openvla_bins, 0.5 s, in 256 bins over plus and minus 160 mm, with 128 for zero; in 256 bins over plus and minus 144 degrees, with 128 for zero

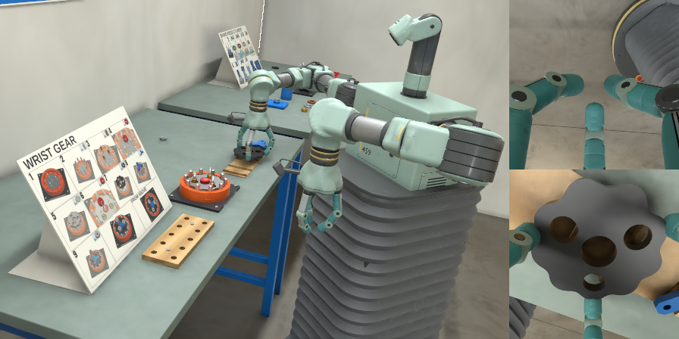R -5 -63 1785, -10 91 39, 29 -35 89, 96, tips 0 -55 147, 59 34 148, -40 21 146. L 126 119 1125, -10 91 39, -32 -40 86, 21, tips 0 18 146, 16 -9 147, -16 -9 147. Base. Camera 676, 11 -91 -39

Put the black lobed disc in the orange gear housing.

102 124 64 124 162 143 147 128 128 128 128 128 128 128 128 128 128 128 128 128 128 128 37 128 128 128 128 128 128 128 128 128 128 128 128
